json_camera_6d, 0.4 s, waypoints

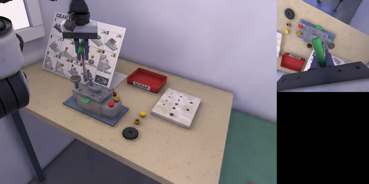R -202 -130 682, -8 82 56, -98 3 -18, 16. Base. Camera 517, 7 -81 -58
{"arm": {"position": [-0.202, -0.130, 0.682], "rotation": [0.162, 0.567, -0.807, -0.984, 0.028, -0.178], "gripper": 0.016}, "base": [0.000, 0.000, 0.000]}

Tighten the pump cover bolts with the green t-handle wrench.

{"arm": {"position": [-0.191, -0.138, 0.701], "rotation": [0.311, 0.556, -0.771, -0.948, 0.119, -0.297], "gripper": 0.000}, "base": [0.000, 0.000, 0.000]}
